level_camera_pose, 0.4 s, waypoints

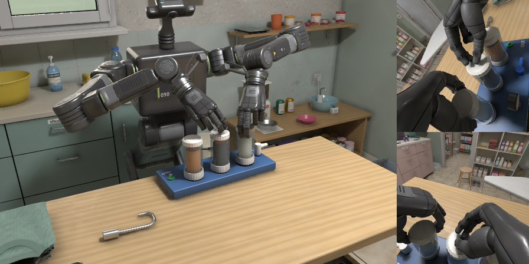R 50 402 995, 47 86 19, 41 -2 -91, 6, tips 15 36 124, 24 58 126, 6 56 124, -10 41 66, -22 39 59. L 132 434 1036, 0 100 1, 28 -1 96, 49, tips 16 -12 125, 24 -77 126, 6 -76 126, -10 -42 56, -22 -41 51. Camera 576, -1 39 92, 100 3 0
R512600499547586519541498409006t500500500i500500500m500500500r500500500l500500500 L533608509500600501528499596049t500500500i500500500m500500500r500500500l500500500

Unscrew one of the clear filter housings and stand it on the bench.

R512604499546587521541500409017m500522508 L533605508499600500532500595035t502465492i498519496m500517494l501500501
